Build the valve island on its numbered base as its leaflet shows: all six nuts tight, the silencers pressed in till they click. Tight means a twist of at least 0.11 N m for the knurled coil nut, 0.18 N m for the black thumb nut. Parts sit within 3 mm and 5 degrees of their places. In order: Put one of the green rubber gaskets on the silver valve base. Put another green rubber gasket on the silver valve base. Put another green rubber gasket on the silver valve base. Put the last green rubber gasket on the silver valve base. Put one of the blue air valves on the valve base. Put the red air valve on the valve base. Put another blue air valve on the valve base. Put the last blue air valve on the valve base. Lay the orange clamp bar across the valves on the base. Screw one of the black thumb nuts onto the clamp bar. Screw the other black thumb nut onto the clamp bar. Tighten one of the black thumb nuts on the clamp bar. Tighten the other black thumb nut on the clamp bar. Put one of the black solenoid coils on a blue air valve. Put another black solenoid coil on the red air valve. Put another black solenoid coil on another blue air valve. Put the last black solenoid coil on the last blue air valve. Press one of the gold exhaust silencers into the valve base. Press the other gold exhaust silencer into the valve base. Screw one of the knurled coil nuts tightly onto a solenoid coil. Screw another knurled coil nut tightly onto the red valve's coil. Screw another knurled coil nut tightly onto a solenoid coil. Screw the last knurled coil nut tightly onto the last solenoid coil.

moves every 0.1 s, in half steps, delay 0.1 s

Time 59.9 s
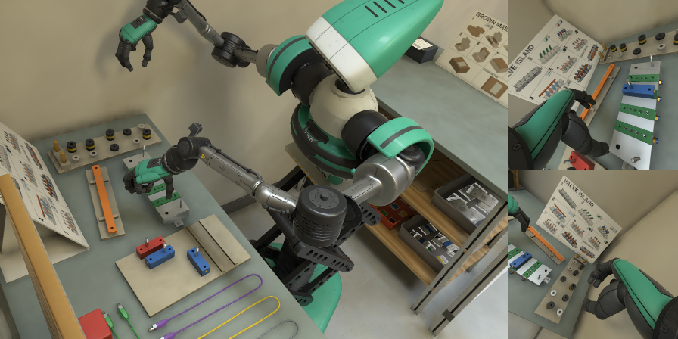C543 R443669527501600500420500441030t515524624i524569625m506569625r490540566l479539559e508676583 L468711441499600501600501497080t515501624i524406625m506406625r490460566l479461559e560652386

L514508431500446497500e512490489
L514506431499446499500e510494491
L515508433499446499500e509500492
L514506434500448500500e506498495
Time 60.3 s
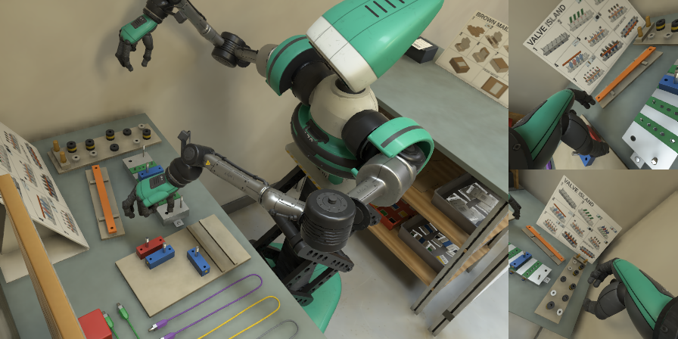C543 R443669527501600500420500441030t515524624i524569625m506569625r490540566l479539559e508676583 L470712427500600501594500535080t515501624i524406625m506406625r490460566l479461559e562651384

L513506437500452500500
L511506452499464499500
L506502471499476499500
L501502486497488500500
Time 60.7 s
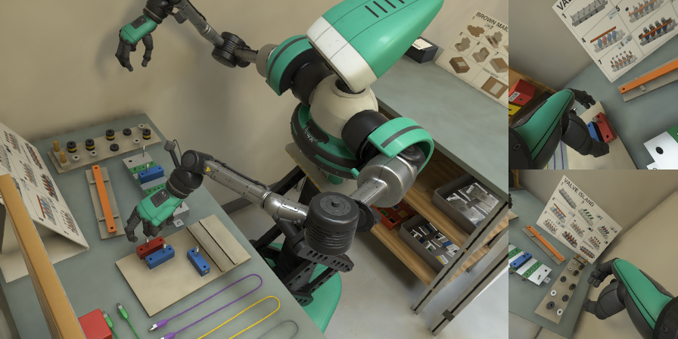C543 R443669526501600500420500441030t515524624i524569625m506569625r490540566l479539559e508676583 L473714415500600501579499561080t515500624i524406625m506406625r490460566l479461559e563651383

hold
hold
hold
hold
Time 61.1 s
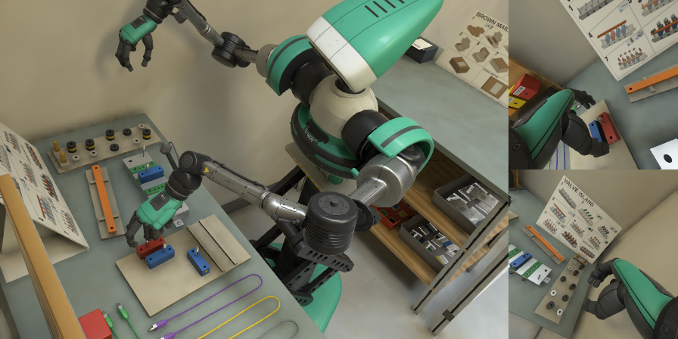C543 R443669527501600500420500441030t515524624i524569625m506569625r490540566l479539559e508676583 L473714414500600499577500564080t515500624i524406625m506406625r490460566l479461559e563651383

L500508500501500499500
L500518500
L501534501
L501544501
L500548500
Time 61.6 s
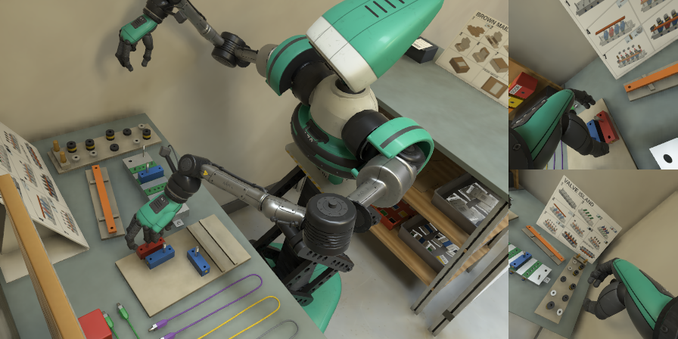C543 R443669527501600500420500441030t515524624i524569625m506569625r490540566l479539559e508676583 L473719414501600500577499564080t515500624i524406625m506406625r490460566l479461559e562654384

L501542499
L501532499e496508504
L500520500
L500508500
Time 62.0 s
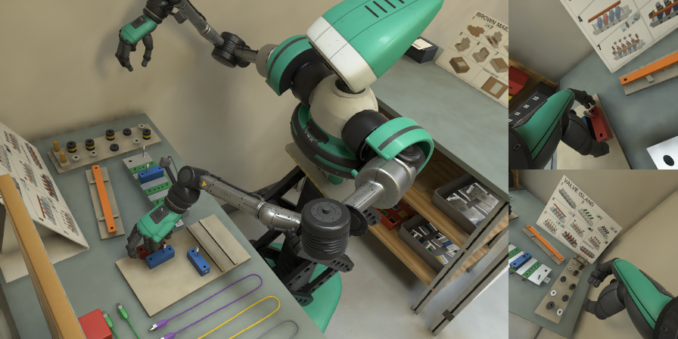C543 R443669527501600500420500441030t515524624i524569625m506569625r490540566l479539559e508676583 L473727414501600500577499564080t515500624i524406625m506406625r490460566l479461559e562657385

hold
hold
hold
Lt500494500i500505500m500505500
hold
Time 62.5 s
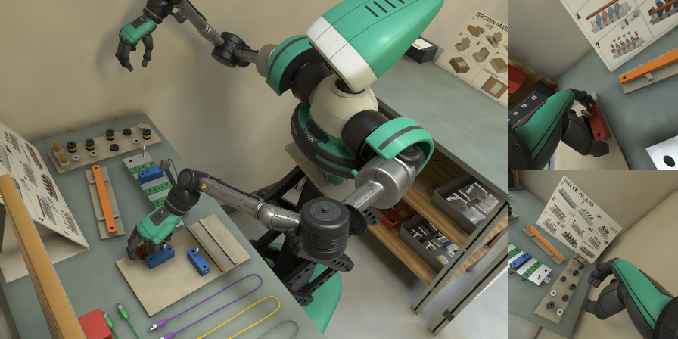C543 R443669527501600500420500441030t515524624i524569625m506569625r490540566l479539559e508676583 L473727414501600500577499564078t515499624i524407625m506407625r490460566l479461559e562657384

Lt500494500i500505500m500505500
Lt500495500i500505500m500505500
Lt500499500i500505500m500505500
Lt500497500i500501500m500501500
Lt500490500i500502500m500502499r500500498l500500499
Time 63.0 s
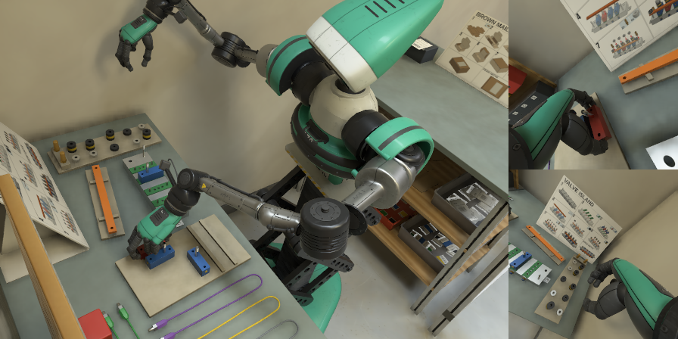C543 R443669527501600500420500441030t515524624i524569625m506569625r490540566l479539559e508676583 L473727414501600500577499564069t515496624i524413625m506413625r490460566l479461559e562657384

Lt501483500i499504500m500504499r500500497l500500497
Lt501483499i499507500m500507499
Li499509500m500509499r500500497l501500497
Lr500500497
Ll501499498
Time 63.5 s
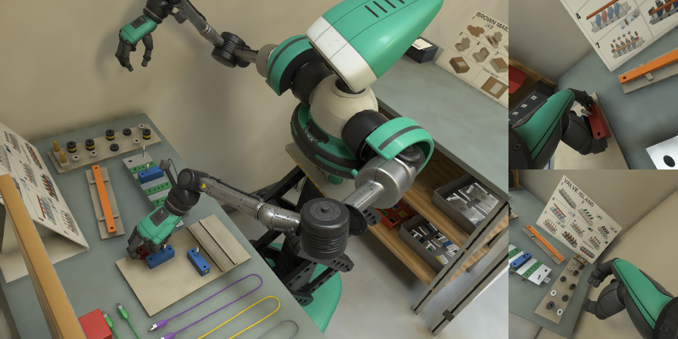C543 R443669527501600500420500441030t515524624i524569625m506569625r490540566l479539559e508676583 L473727414501600500577499564067t515493624i524412625m506412625r491460562l479461556e562657384

Lr500500497l500500498
L500494500
L500484500r499500497l500500498
L500468503
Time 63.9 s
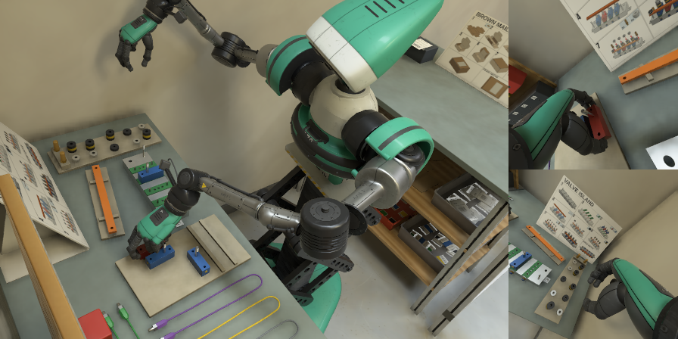C543 R443669527501600500420500441030t515524624i524569625m506569625r490540566l479539559e508676583 L473726414501600500577499564067t515494624i524412625m506412625r490460559l479461553e562656384

L501450504
L499444520r500499499l500499499
L496452547500502500500
L493472582e464486535
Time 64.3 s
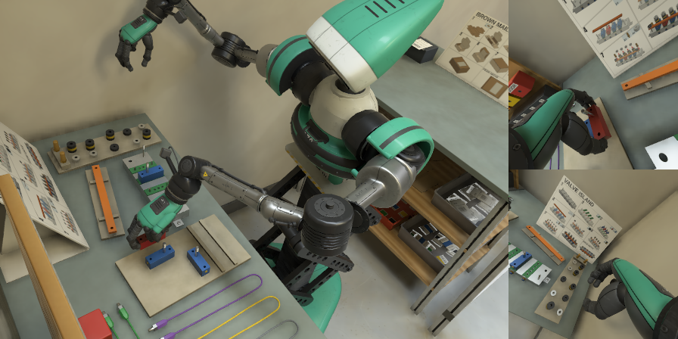C543 R443669526501600500420500441030t515524624i524569625m506569625r490540566l479539559e508676583 L472716420500600500578499563067t515494624i524412625m506412625r490459557l478459552e561653385

L491486613499504499500t500484499i500508500r500499499l500499499e450492555
L489498631e441500572
L488500640500504500500e440504580
L490506633m500508500r500498499e446508583
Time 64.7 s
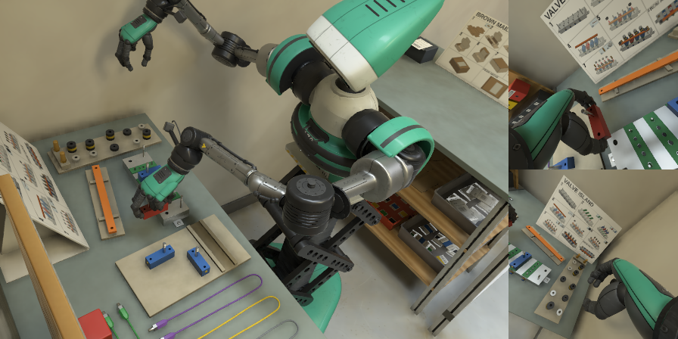C543 R443669527501600500420500441030t515524624i524569625m506569625r490540566l479539559e508676583 L471716447501600500579499561067t515494624i524412625m506412625r490459556l478459551e550652399

L489504620500504500500e456522580
L492506593e470536565
L497512559e484538542
L498508528501500501500e493524519
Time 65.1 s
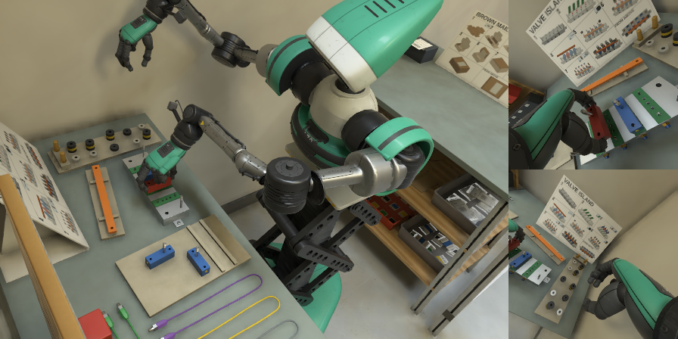C543 R443669527501600500420500441030t515524624i524569625m506569625r490540566l479539559e508676583 L469717463502600499580499560067t515493624i524412625m507412625r490457556l478459551e543658412

hold
hold
hold
hold
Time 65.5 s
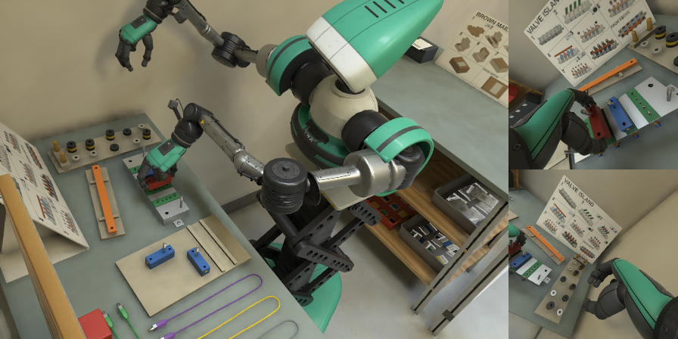C543 R443669527501600500420500441030t515524624i524569625m506569625r490540566l479539559e508676583 L469718464501600500580499560067t515493624i524412625m507412625r490457556l478459551e543659413

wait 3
L501500501497500500500
Le500512506
L501502501497502500500
L501502501497502500500e501520504
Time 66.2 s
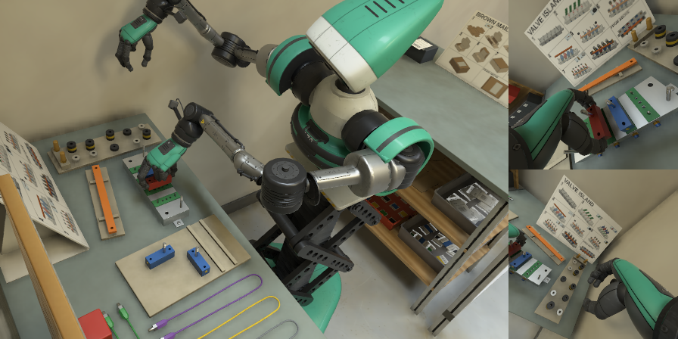C543 R443669527501600500420500441030t515524624i524569625m506569625r490540566l479539559e508676583 L469718464501600498580500560067t515493624i524412625m507412625r490457556l478459551e543661414

L501506501497500500500e501522504
L501510501t502484500e501522504
L500514500e501522501
L500514500e503520500
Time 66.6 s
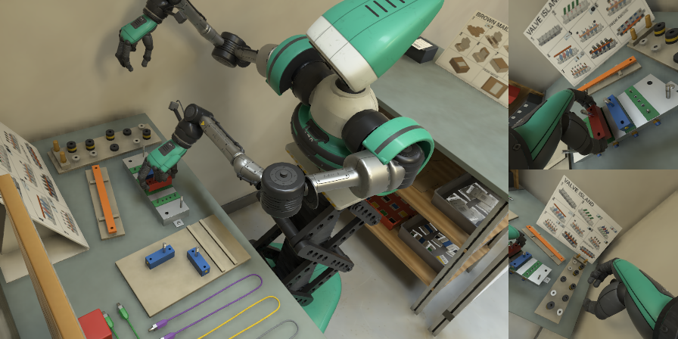C543 R443669527501600500420500441030t515524624i524569625m506569625r490540566l479539559e508676583 L470721464502600497580500560067t516494624i524412625m507412625r490457556l478459551e543665414

L500512500e501516501
L500508500
L500506500
hold
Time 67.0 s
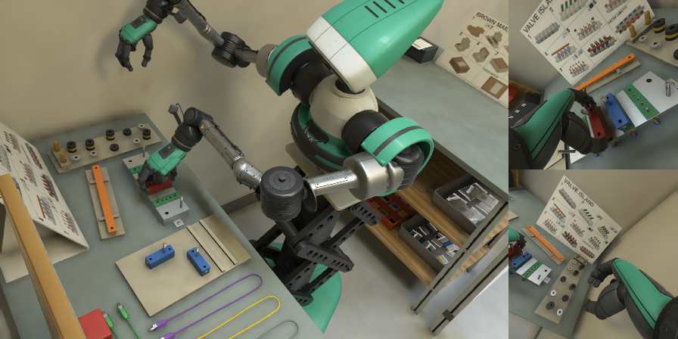C543 R443669527501600500420500441030t515524624i524569625m506569625r490540566l479539559e508676583 L469722464502600497580500560068t516494624i524412625m507412625r490457556l478459551e544667415

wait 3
Lt500492500i500504500m500504499
L500498500t500499500i500500501m500501500
Lt500501500i500499500m500499500
Lt500501500i500498500m500498500
Lt500502500i500498499m500498500
Lt500503500i500497500m500497500
Lt500505500i500496500m500496500r500501504l500500502
Lt500504500l500501503
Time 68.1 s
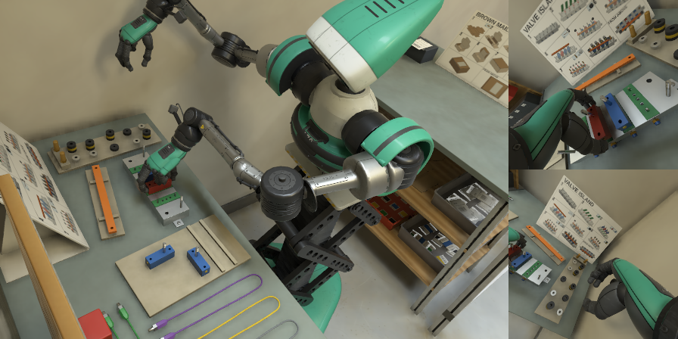C543 R443669527501600500420500441030t515524624i524569625m506569625r490540566l479539559e508676583 L469722464501600497580501560074t515497624i524408625m507409626r490457556l478459551e544667415

L500496500r500502507l501502506
L501488499
L501474499r499500503l500500503
L504460496500504500500r500500502l500500502
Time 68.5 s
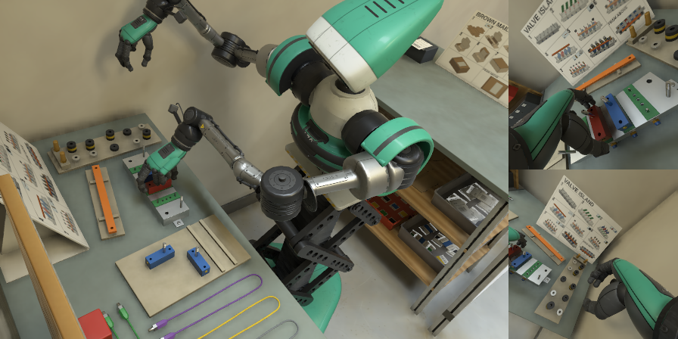C543 R443669527501600500420500441030t515524624i524569625m506569625r490540566l479539559e508676583 L469720464501600497580501560080t515501624i524406625m507406625r490459563l479460557e544666414

L508454488500510500500r500500502l500500502
L519464470500524500500
L530478452501536499500r500500502
L539492438501546499500r500501501e555490402
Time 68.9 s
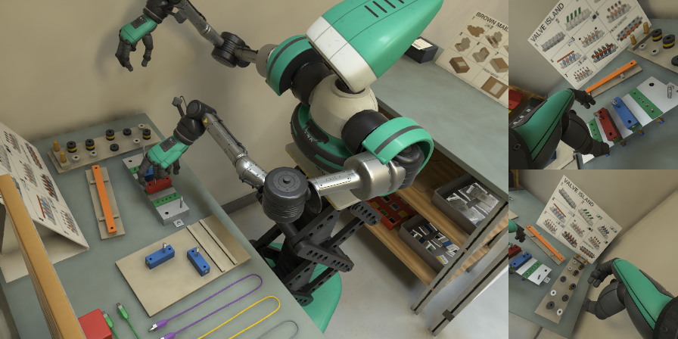C543 R443669527501600499420500441030t515524624i524569625m506569625r490540566l479539559e508676583 L472713460501600497586501550080t515501624i524406625m507406625r490459565l478461559e548664404

L542498433501550499500
L543502432501554499500
L543502432501554499500
L542502430501554499500
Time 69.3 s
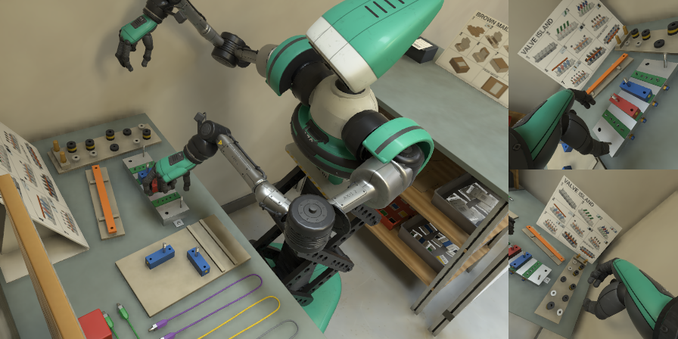C543 R443669527501600499420500441030t515524624i524569625m506569625r490540566l479539559e508676583 L481713445500600498599500512080t515501624i524406625m507406625r490460566l478460559e562663384

L542502430501552499500
L542502430501552499500e585490445
L543504432500554497500
L543502432501554499500
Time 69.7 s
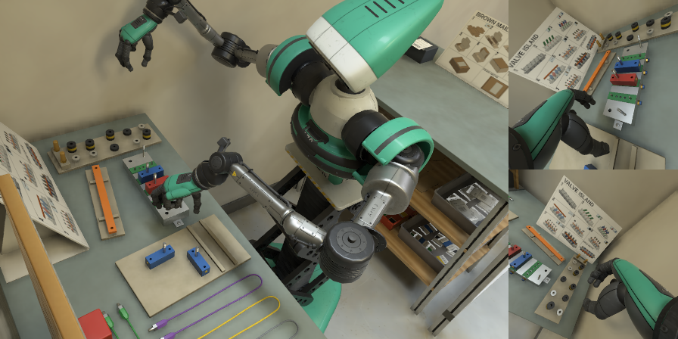C543 R443669527501600499420500441030t515524624i524569625m506569625r490540566l479539559e508676583 L488713433500600498598499479080t515501624i524406625m507406625r490460566l478460559e579661372

L543504432501554499500
L541502429501554499500
L541502431501552499500
L539502433501550499500
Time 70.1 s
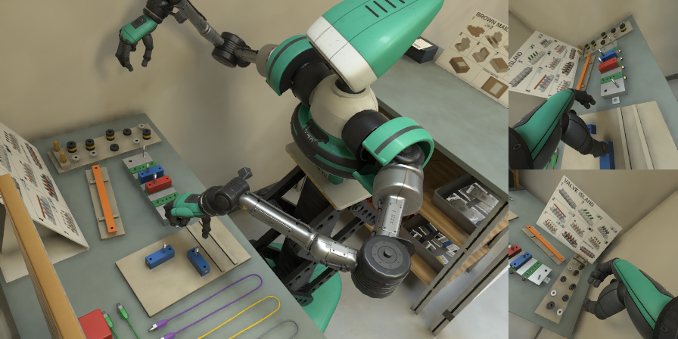C543 R443669527501600499420500441030t515524624i524569625m506569625r490540566l479539559e508676583 L497713419500600499583500444080t515501624i524406625m507406625r490460566l478460559e593662367

L536502441501546499500
L526502458501534499500
L516502475501522499500
L506500489
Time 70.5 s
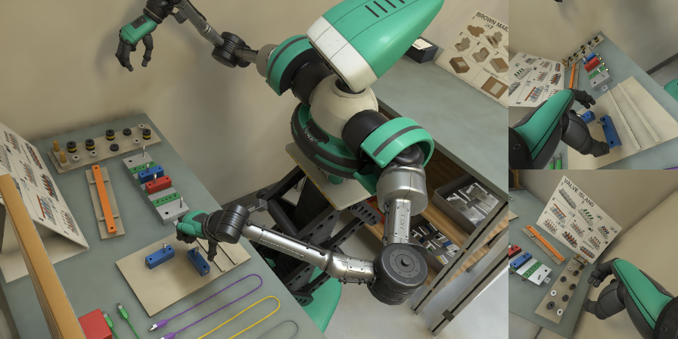C543 R443669526501600500420500441030t515524624i524569625m506569625r490540566l479539559e508676583 L503714408499600500564501424080t515501624i524406625m507406625r490460566l478460559e597664366

hold
L500500500499500499500
hold
hold
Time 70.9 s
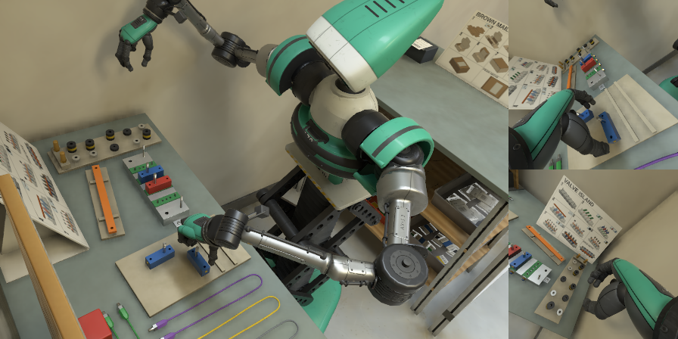C543 R443669527501600500420500441030t515524624i524569625m506569625r490540566l479539559e508676583 L503714407500600500562500422080t515501624i524406625m507406625r490460566l478460559e597664366

L501508501
L501520501
L501536501
L500544500500500497500e494510503
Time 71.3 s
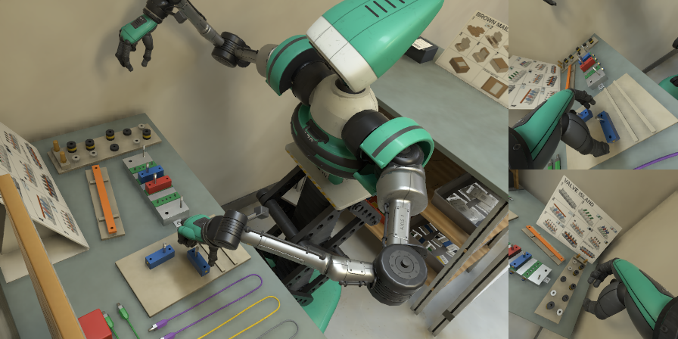C543 R443669527501600500420500441030t515524624i524569625m506569625r490540566l479539559e508676583 L503717407500600500562500422080t515501624i524406625m507406625r490460566l478460559e597665367

L500546500e494510503
L499542501e497510503
L500532500
L500520500
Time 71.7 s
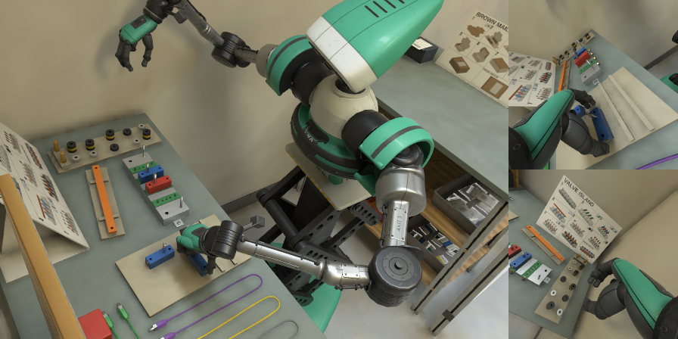C543 R443669527501600500420500441030t515524624i524569625m506569625r490540566l479539559e508676583 L503725407502600500562499422080t515501624i524406625m507406625r490460566l478460559e596667367

L501510499
hold
hold
hold
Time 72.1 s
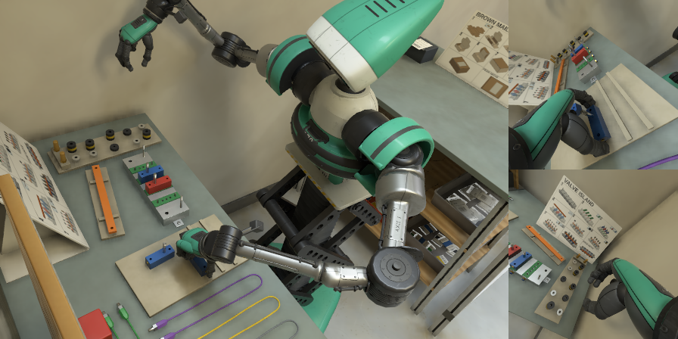C543 R443669527501600500420500441030t515524624i524569625m506569625r490540566l479539559e508676583 L503727407501600500562499422080t515501624i524406625m507406625r490460566l478460559e596668367

R505506485t500495500i500506500m500506500 L500490500
R512512462t500489500i500512500m500512500 L500478500500498500500
R524524430500498500500t500484500i500516500m500516500 L505460493500492500500
R532536404t500482500i500517500m500517500 L511448488500486500500
R537544386500498500500t500485500i500514500m500514500 L520440477501474501500
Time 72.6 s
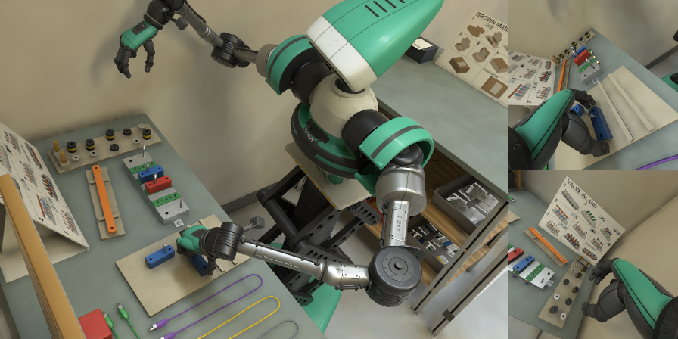C543 R447674514501600500420501440062t515509624i524585626m506585626r490540566l479539559e506677581 L504720406501600500566499425080t515501624i524406625m507406625r490460566l478460559e598665366

R539544379500498500500 L526440469501462501500
R541544378500498500500e464532433 L532438461500454500500
R541546378500498500500 L533440459500452500500
R541546378 L535440458500450500500
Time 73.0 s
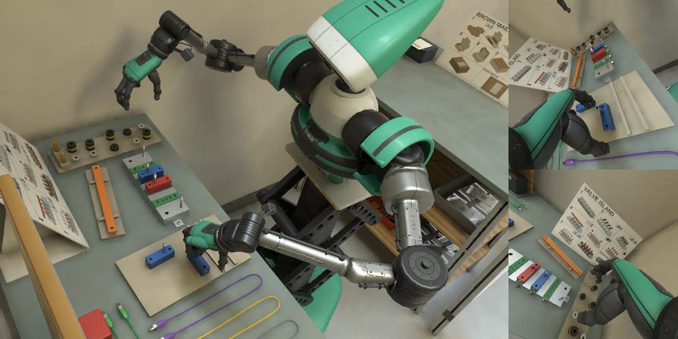C543 R454682492501600501421501439079t515499624i524594626m506594625r490540566l479539559e499682569 L509710400501600500583500444080t515501624i524406625m507406625r490460566l478460559e610660364

R541546378499496501500 L535440458500450500500
R541546378 L536440457500448500500
R541546378 L535440458500448500500
R541546378500498500500 L535440458501448499500
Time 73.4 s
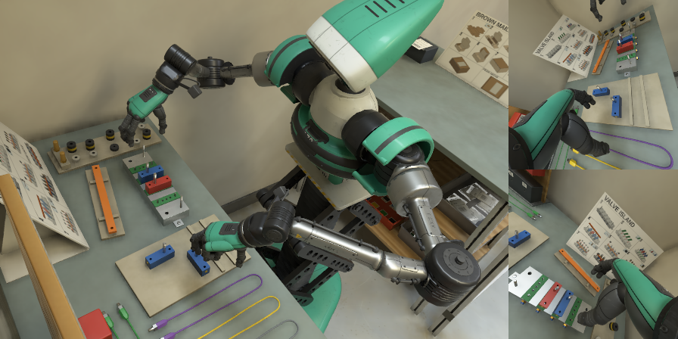C543 R461692467501600501422501438079t515499624i524594626m506594625r490540566l479539559e494688550 L516698391500600501597500477080t515501624i524406625m507406625r490460566l478460559e622655365

R541546378 L534440457501450499500
R539546379 L534438457500450500500
R539546379499498501500 L535440458499450499500
R539548379 L535440458499448499500
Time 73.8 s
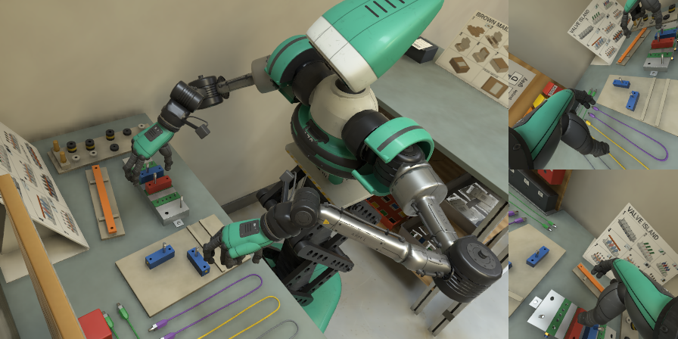C543 R470702439501600501423501436079t515499624i524594626m506594625r490540566l479539559e494692530 L524684381500600501598500518080t515501624i524406625m507406625r490460566l478460559e629652366

R539548379499498501500 L535440458501450499500
R538546383500498500500 L533442459501452499500
R537542392 L530446462500456500500e503486500
R529534418499498501500 L524458470499464499500e500488500
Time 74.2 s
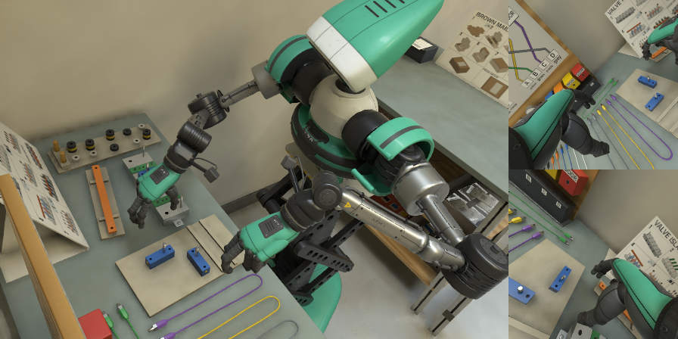C543 R478711415501600502424502435079t515499624i524594626m506594625r490540566l479539559e499693510 L530672373499600502587500550080t515501624i524406625m507406625r490460566l478460559e632650367

R517522447 L518472481499476499500e497492500
R506510476 L507486493499488499500e496496498
R499504493499500499500 L501494499500496500500e499498499
Le499498499
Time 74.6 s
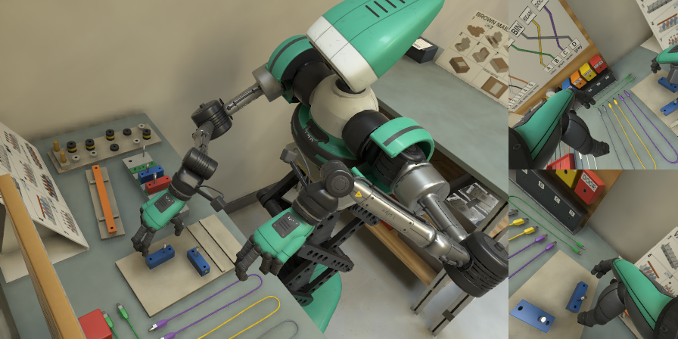C543 R480714408500600501424501435079t515499624i524594626m506594625r490540566l479539559e501692505 L533669370500600501580500559080t515501624i524406625m507406625r490460566l478460559e631649367

R499500501
hold
hold
R500510503
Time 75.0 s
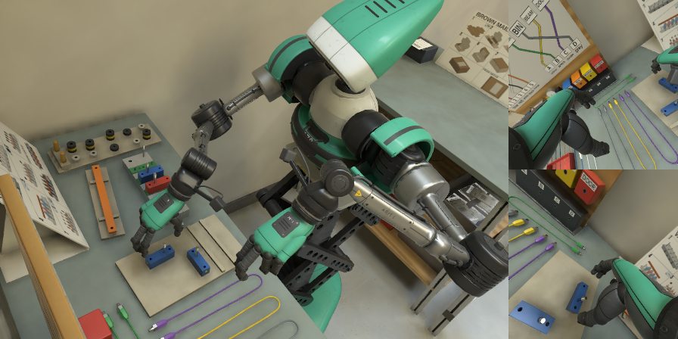C543 R480714408500600501424501435079t515499624i524594626m506594625r490540566l479539559e501692505 L533668370500600501580500559080t515501624i524406625m507406625r490460566l478460559e631649367

R500520503
R498536504
R498546504
R499550501
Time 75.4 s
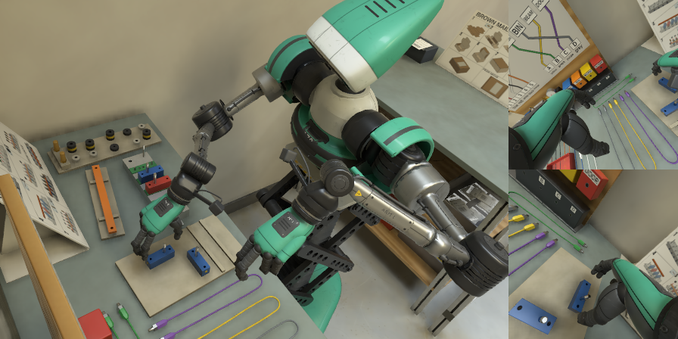C543 R480722409501600501424501435079t515499624i524594626m506594625r490540566l479539559e502695506 L533668370500600501581500559080t515501624i524406625m507406625r490460566l478460559e631649367

R499544501e504512513
R500532500497500500500
R500522500
hold
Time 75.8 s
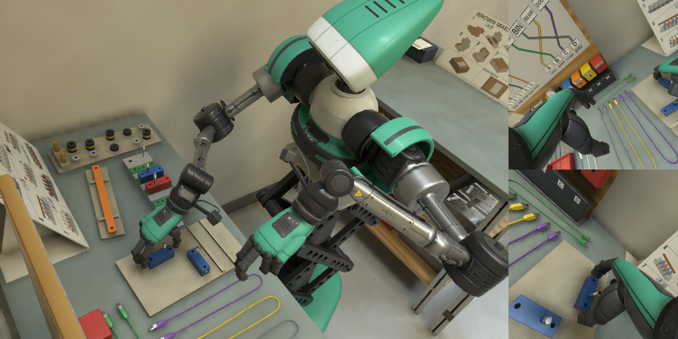C543 R480728409501600500424501435079t515499624i524594626m506594625r490540566l479539559e503697508 L533668370500600501581500559080t515501624i524406625m507406625r490460566l478460559e631649367

R500502500
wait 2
Rt500506500i500496500m500495500
hold
Rt500506500i500496500m500495500
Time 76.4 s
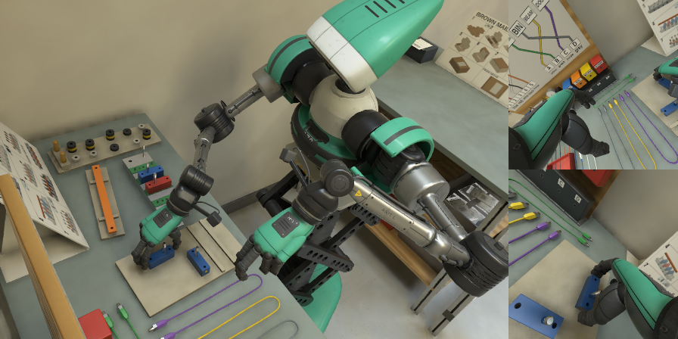C543 R480728409501600500424501435071t515504624i524590626m506589625r490540566l479539559e503697508 L533668370500600501581500559080t515501624i524406625m507406625r490460566l478460559e631649367

Rt500506500i500496500m500495500
Rt500506500i500496500m500495500
Rt500501500i500496500m501500500
Rt500504500i500499500m500498499
Rt501510500i500497500m500496499r500500498l500500498
Rt501516500i499495500m500493499r500500497
Rt501516499i499494500m500493499r500500497l501500497
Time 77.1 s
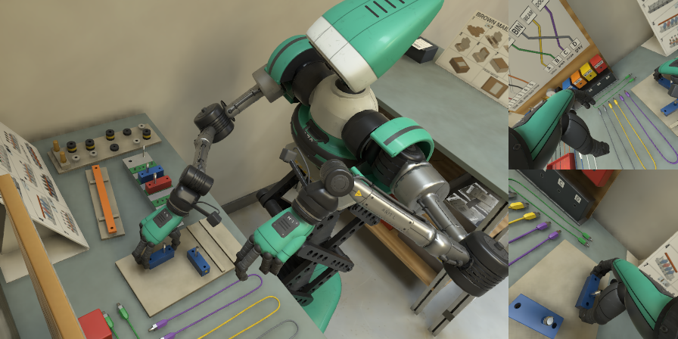C543 R480728409501600500424501435066t515507624i524588625m506588625r490540565l479540558e503697508 L533668370500600501581500559080t515501624i524406625m507406625r490460566l478460559e631649367

Rt501516499i499492500m500491499r500500497
R500494500i500492500r500500497l501500498
R500484500t500515499r500500497l500500498
R501468501500498500500r500500497l500500498
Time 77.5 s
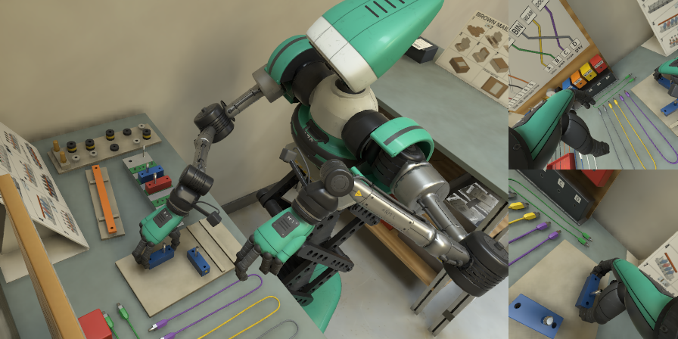C543 R480727409501600500424501435065t515507624i524588625m506588625r490540561l479540555e503697508 L533668370500600501581500559080t515501624i524406625m507406625r490460566l478460559e631649367

R501454504500496500500
R500452508501486501500r500501497l500501498
R498462515501472501500
R496474522500458500500
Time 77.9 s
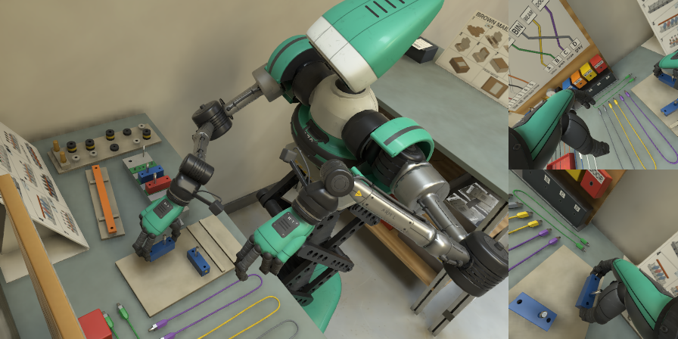C543 R480719410500600501431500427065t515507624i524588625m506588625r490541558l479541553e500694510 L533668370500600501581500559080t515501624i524406625m507406625r490460566l478460559e631649367

R497484527501450499500r500501498l500501498
R498490531501446499500
R498490531500444500500
R498492531499444499500r499502499
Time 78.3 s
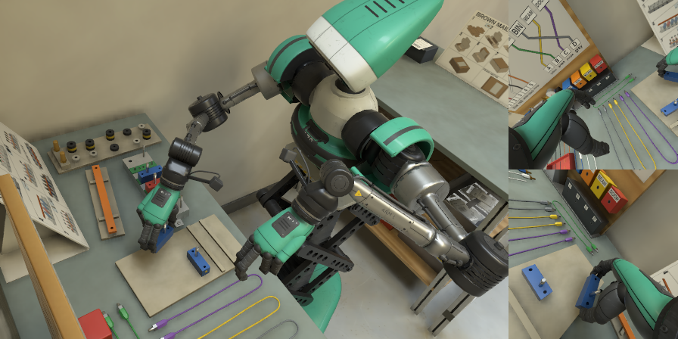C543 R479716416500600501462501407065t515507624i524588625m506588625r490541556l478542551e497694518 L533668370500600501581500559080t515501624i524406625m507406625r490460566l478460559e631649367

R497492530499444499500
R497492530501444499500
R497492530501444499500
R497492530500444500500
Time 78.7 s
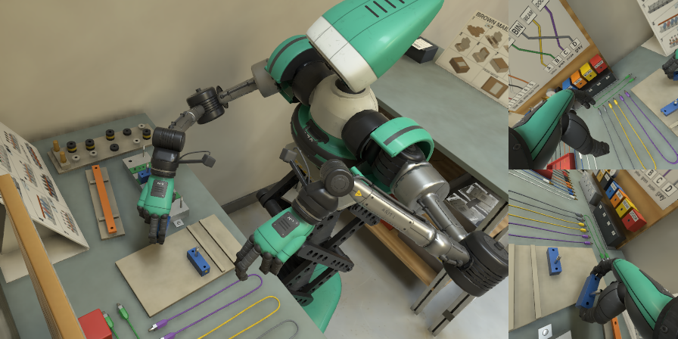C543 R479715422500600501501501400065t515507624i524588625m506588625r490543556l478542551e494692523 L533668370500600501581500559080t515501624i524406625m507406625r490460566l478460559e631649367

R497492530500444500500
R497490530500444500500
R497490530501444499500
R498492531501444499500
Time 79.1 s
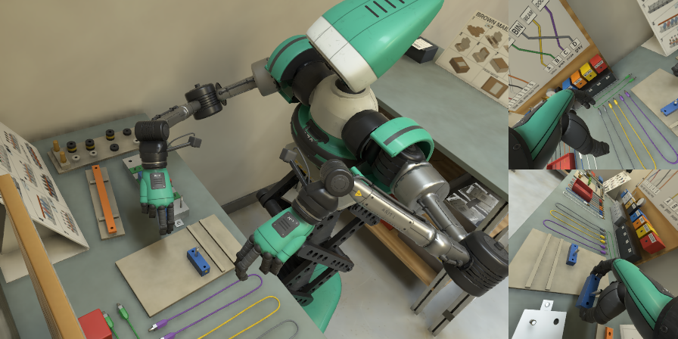C543 R479713428500600501540501408065t515507624i524588625m506588625r490543556l478542551e493689523 L533668370500600501581500559080t515501624i524406625m507406625r490460566l478460559e631649367

R498492531501444499500
R497492530500444500500
R497490530500444500500
R498490528501444501500
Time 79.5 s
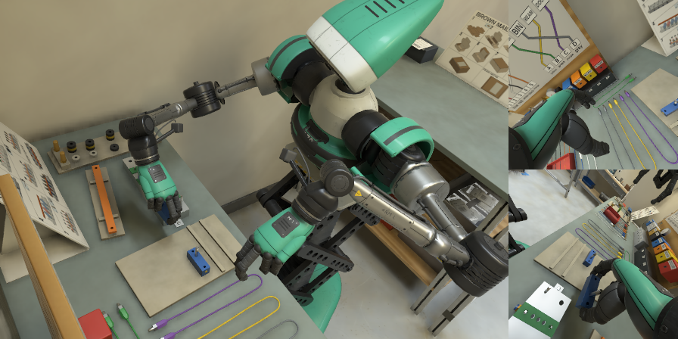C543 R478712434500600500572500431065t515507624i524588625m506588625r490543556l478542551e492685520 L533668370500600501581500559080t515501624i524406625m507406625r490460566l478460559e631649367

R498492528503444500500
R497492530503444500500e493470477
R497492530501444499500e490462482
R497490530500444500500e487454488
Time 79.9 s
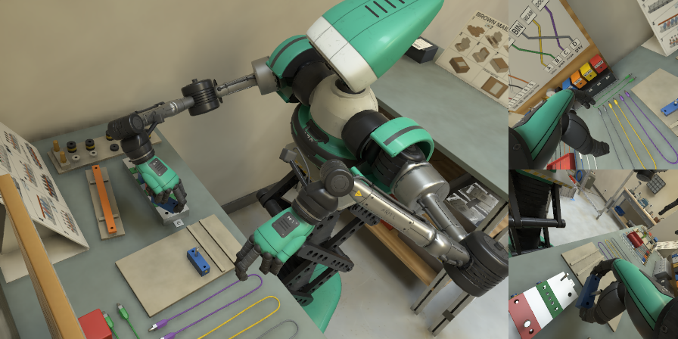C543 R478710440500600501593501464065t515507624i524588625m506588625r490543556l478542551e490680516 L533668370500600501581500559080t515501624i524406625m507406625r490460566l478460559e631649367

R497490530500444500500e488452489
R498490531501444501500e488452489
R500492530503444500500e491454490
R498492528503444500500e493458490
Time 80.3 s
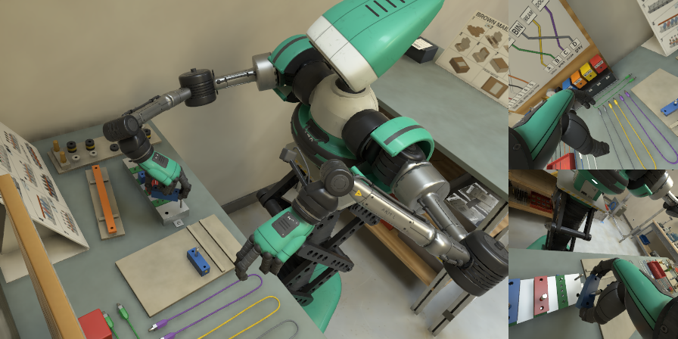C543 R477709446499600501600501503065t515507624i524588625m506588625r490543556l478542551e488670515 L533669370500600501581500559080t515501624i524406625m507406625r490460566l478460559e632649367

R498492528501444499500e492452494
R497490530500444500500e490440498
R497492532501446499500e493434501
R498498528501450499500e497446500
